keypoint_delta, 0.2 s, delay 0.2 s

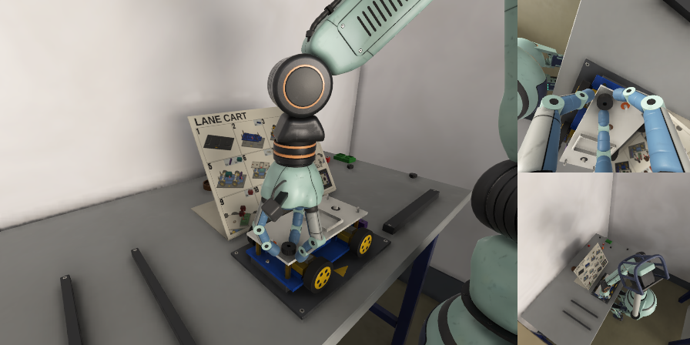R 51 267 347, 0 100 0, -60 0 80, 32, tips 0 -24 146, 21 12 147, -21 12 146. Base. Camera 360, 0 37 93, 100 0 0

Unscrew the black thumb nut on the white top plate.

R499500499452500492546500508t500500500i500500500m500500500
